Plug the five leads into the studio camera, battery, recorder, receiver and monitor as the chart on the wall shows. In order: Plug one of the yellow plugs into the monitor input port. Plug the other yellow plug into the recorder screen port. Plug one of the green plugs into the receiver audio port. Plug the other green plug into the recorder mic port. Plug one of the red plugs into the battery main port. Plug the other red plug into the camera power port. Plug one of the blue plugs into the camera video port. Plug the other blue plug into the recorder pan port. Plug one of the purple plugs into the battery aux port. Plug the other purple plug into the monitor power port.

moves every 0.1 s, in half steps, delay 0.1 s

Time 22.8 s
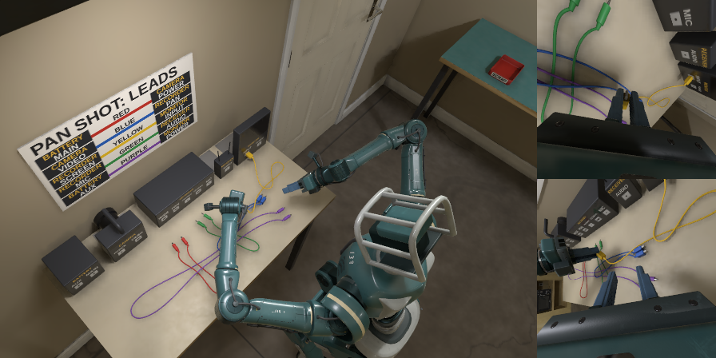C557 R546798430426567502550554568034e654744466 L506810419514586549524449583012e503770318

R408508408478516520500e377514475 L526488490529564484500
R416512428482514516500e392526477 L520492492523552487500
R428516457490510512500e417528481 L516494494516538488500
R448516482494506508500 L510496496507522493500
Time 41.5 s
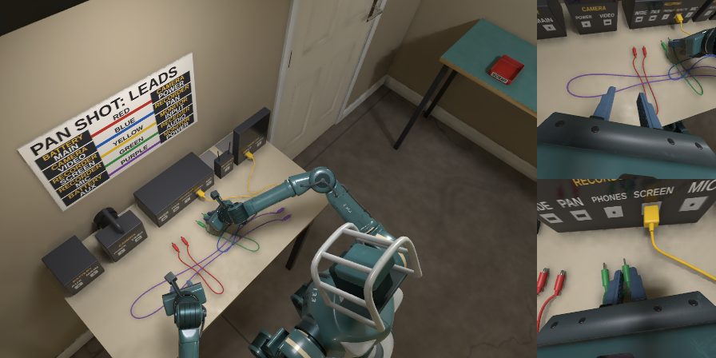C557 R477829417447578533552499585012e572758419 L465793338477579557593501537039e486780239

hold
hold
R501498501
R500478503
R505454506500502500500
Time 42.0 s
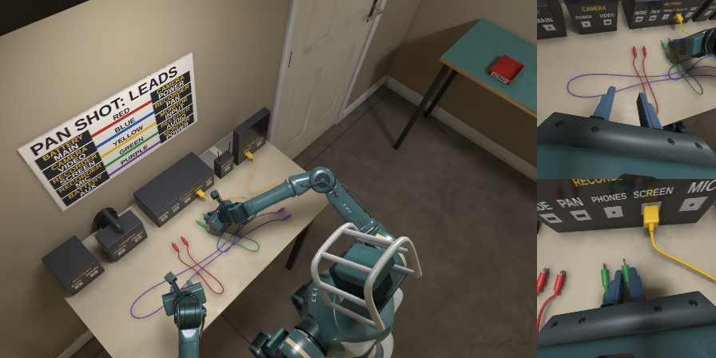C557 R477829417447579533552499585011e572758419 L465793338477579557593501537039e486780239

R525432515500504500500
R546424526500506500500
R569434540499510499500e568450524
R583452549499512499500e578456529
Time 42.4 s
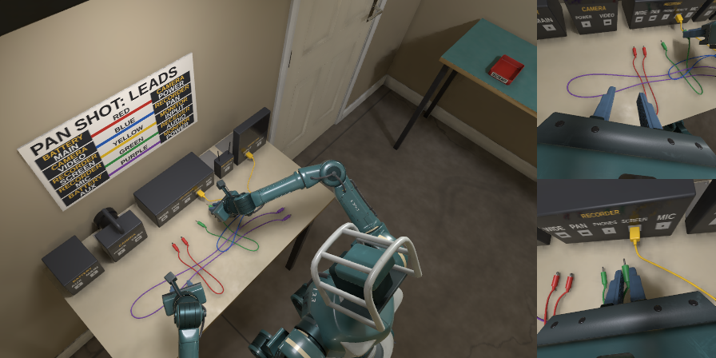C557 R484814421448578534555499584011e579751422 L465793338477579557593501537039e486780239

R584470562500512500500e581472535
R577486576500512500500e573488536
R564506588499514499500
R550522596500514497500
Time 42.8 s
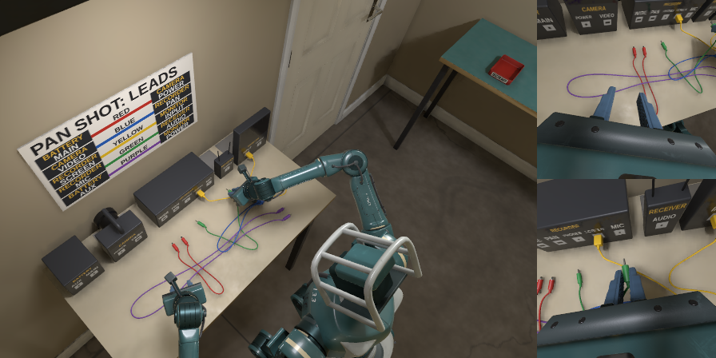C557 R501809435451578539562500578011e596744429 L465793338477579557593501537039e486780239

R528538599501512499500
R509542595501510501500e510550532
R490540572e495550524
R480534546500502500500
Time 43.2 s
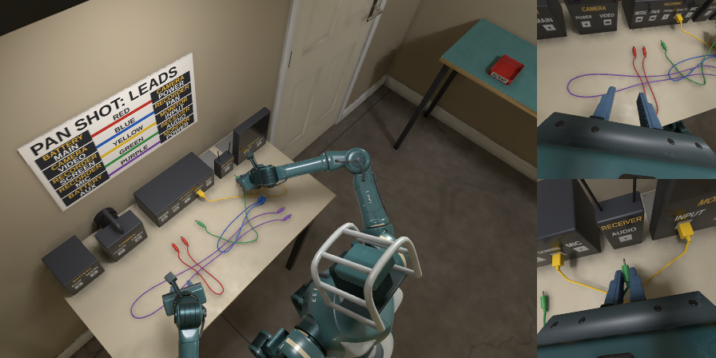C557 R505817455455579542568500573011e602751436 L465793338477579557593501537039e486780239

R475518526
R481506518
R487500512
R490500509
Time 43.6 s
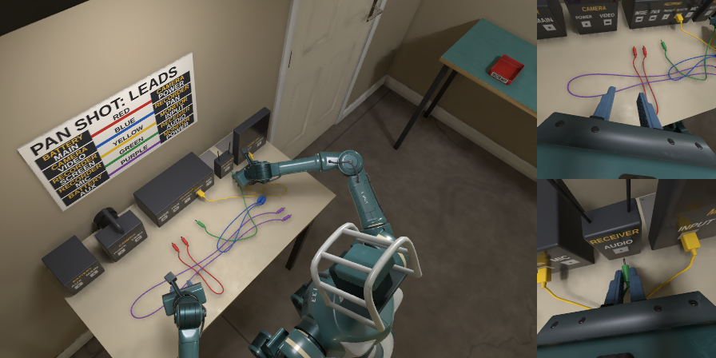C557 R501820461455579543569499573011e598757437 L465793338477579557593501537039e486780239

hold
R497500503
hold
hold
hold
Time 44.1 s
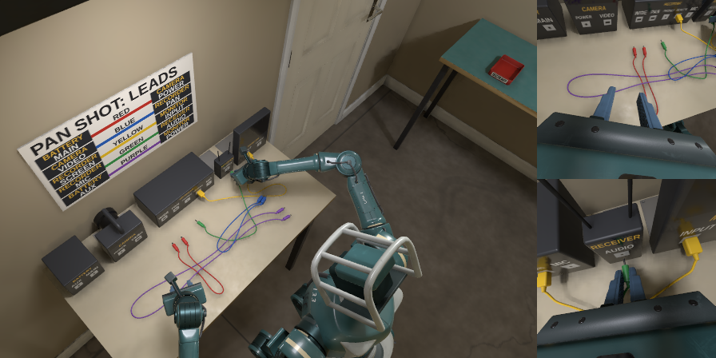C557 R500820462455579543568500573011e597758437 L465793338477579557593501537039e486780239

R497498500
R493498501
R493500504
R494502505
R494500505
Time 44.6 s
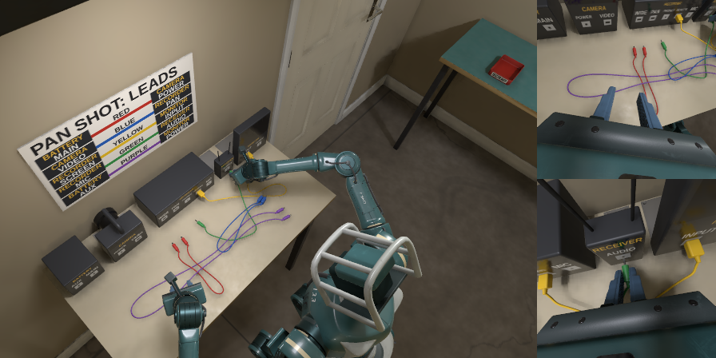C557 R499820463455579543568499573011e596758436 L465793338477579557593501537039e486780239

R494500505
R493500507
R493500507
R491500508
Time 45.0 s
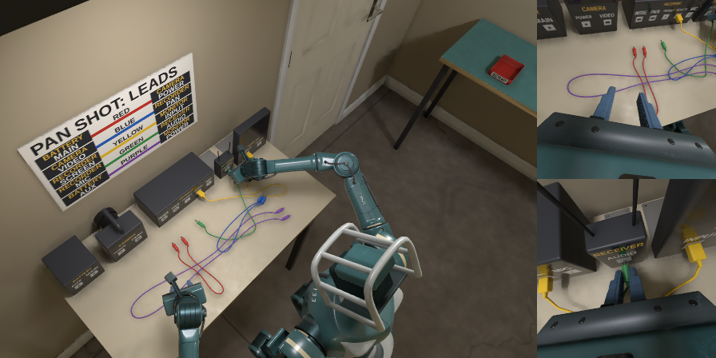C557 R497820464455579542568499573011e595759436 L465793338477579557593501537039e486780239

R490500509
R490500509
R488500511
R485502514
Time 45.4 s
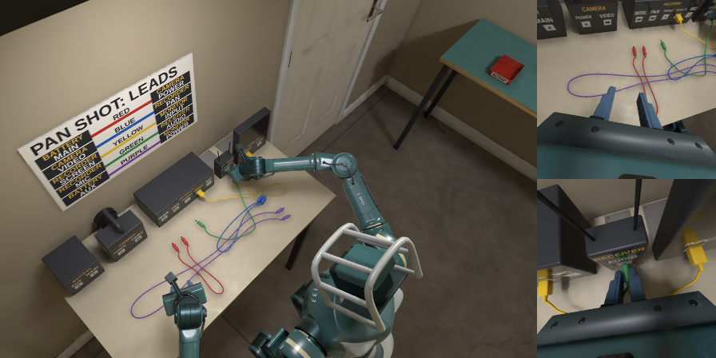C557 R496820465456579542569499573011e593760436 L465793338477579557593501537039e486780239

R485502514
R488502511
R490500509
R496500504
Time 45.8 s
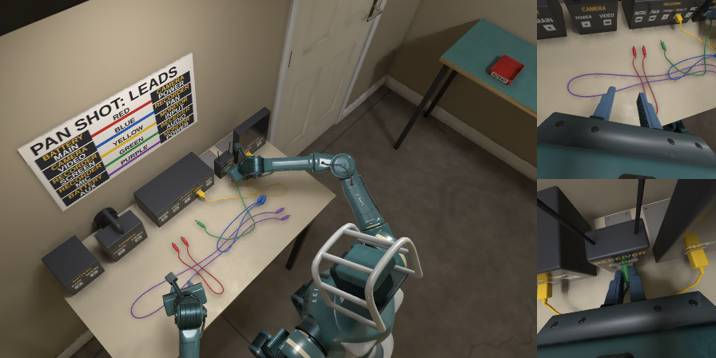C557 R496820466456580542569499573011e592761435 L465793338477579557593501537039e486780239

R500500500
R500498497
hold
hold
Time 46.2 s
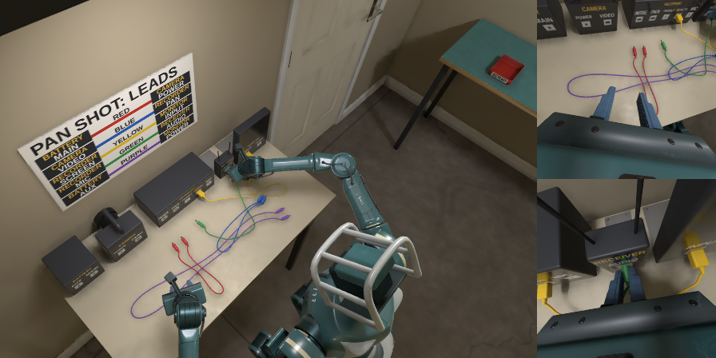C557 R496820466456579543569499573011e593760436 L465793338477579557593501537039e486780239

R499498499500500500516
hold
hold
hold
R504498499
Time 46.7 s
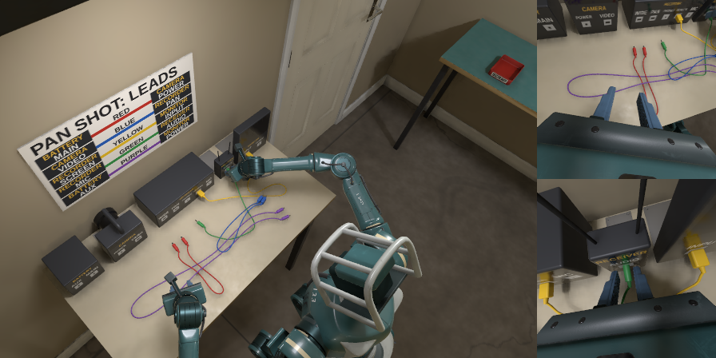C557 R495820465456579543569499573027e593760436 L465793338477579557593501537039e486780239

R515478486
R528456472
R539438445500498500500
R536438421500498500511e539444489
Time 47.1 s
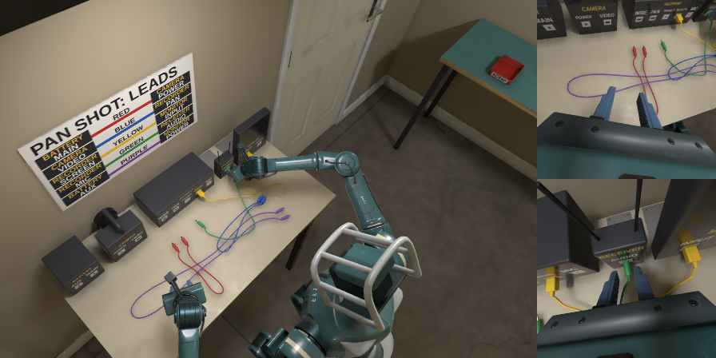C557 R499815462455579543569499573027e596756436 L465793338477579557593501537039e486780239

R496462401500496500500e493456474
R447492391500494500500e441480462
R419510387499494499500e412496451
R414512391499494499500e406504445
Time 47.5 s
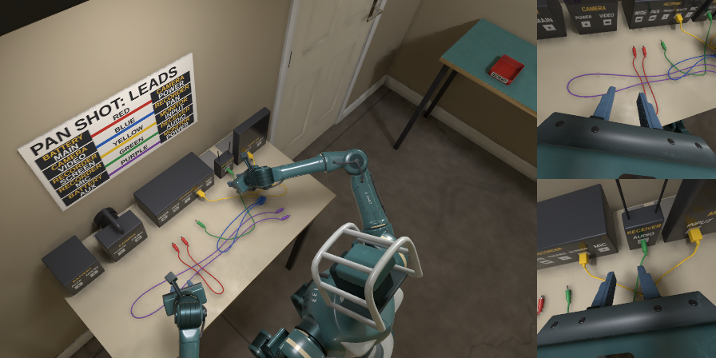C557 R498807443454578542566500575038e596748431 L465793338477579557593501537039e486780239

R415518396500492500500e409512442
R418528399500492500500
R432536416500494500500
R448538437500496500500
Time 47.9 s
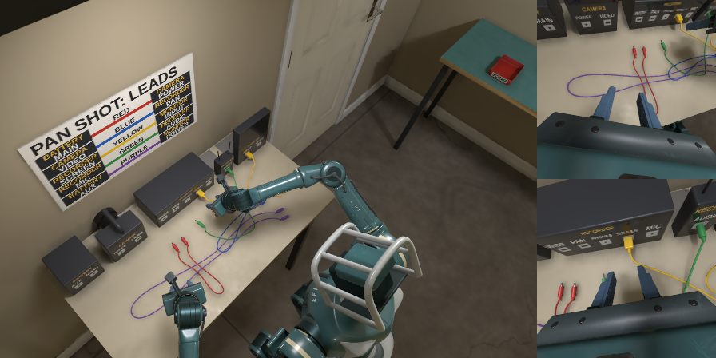C557 R480811420452579539562499578038e576751419 L465793338477579557593501537039e486779239

R466532460
R480522475501498501500
R491512487
R495508494499498501500
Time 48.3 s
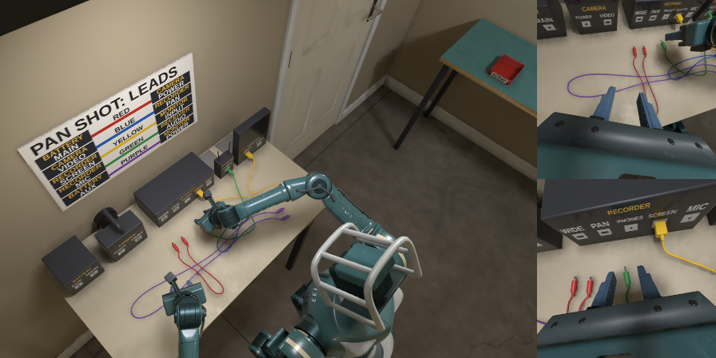C557 R471818410452579538561499579038e567756412 L465793338477579557593501537039e486779239

hold
hold
hold
R503518500500500500488
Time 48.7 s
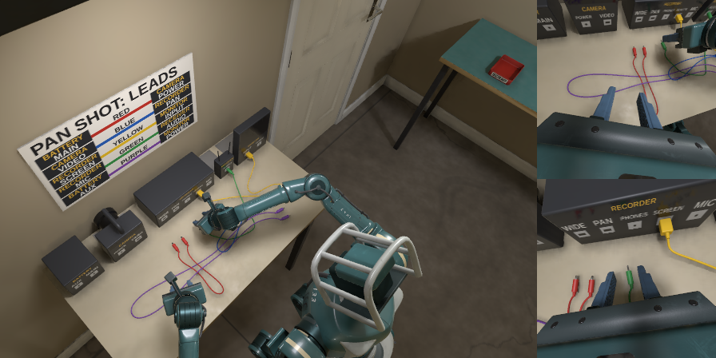C557 R471819409451579537560500580038e566757412 L465793338477579557593501537039e486779239

R501536501500498500500
R501546501
R501542501
R501530499
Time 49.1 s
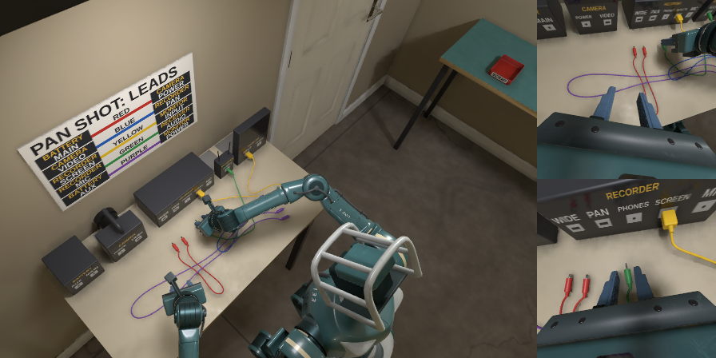C557 R471825410451579537560500580026e566759412 L465793338477579557593501537039e486779239

R501516499500500500474
hold
R500504500
hold
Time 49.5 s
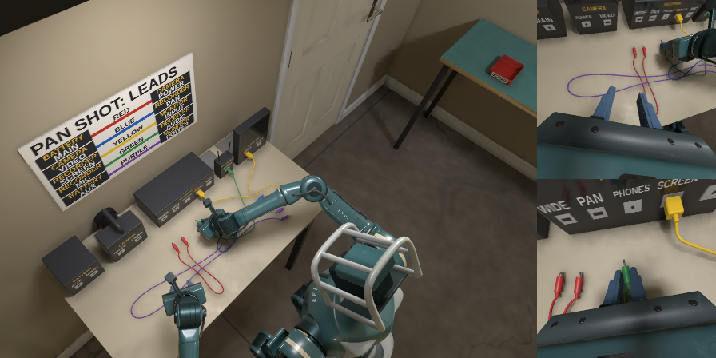C557 R471829409451579537560500580012e565761413 L465793338477579557593501537039e486779239

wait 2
R499498499
R500480500
R503454503
R521430514500502500500
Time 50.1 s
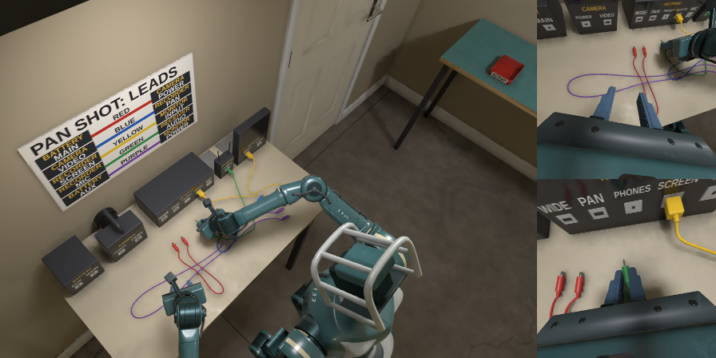C557 R471828409451579537560500580012e565760413 L465793338477579557593501537039e486779239

R540420523500504500500e543444517
R561430537500508500500
R573450550501510499500
R568482571500510500500
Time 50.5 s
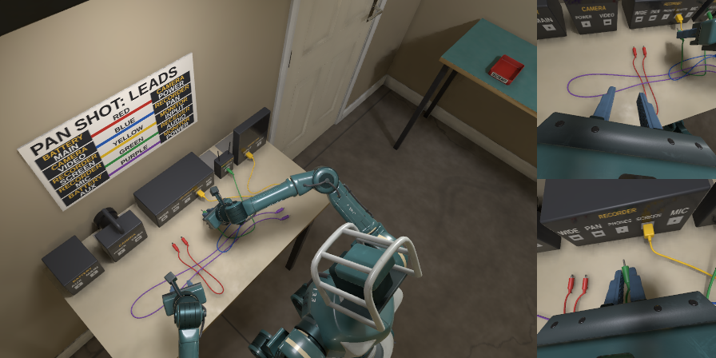C557 R479813414451578539562500579012e574750416 L465793338477579557593501537039e486780239

R550510587500510500500
R524534594499508499500
R499546588500506497500
R482542566
